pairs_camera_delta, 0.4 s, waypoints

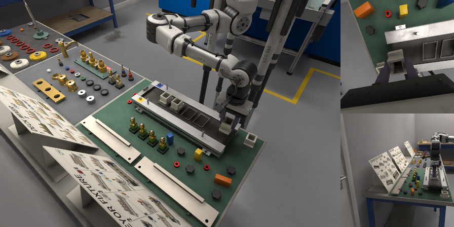R 219 37 758, 0 69 72, -82 -41 40, 37. Base. Camera 715, 0 -69 -73

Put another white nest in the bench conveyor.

position x=-63 y=-44 z=+39 rotation rx=+0.5 ry=+1.9 rz=+2.0 grip=-10 | base forward=+0 left=+0 turn_left=+0.0
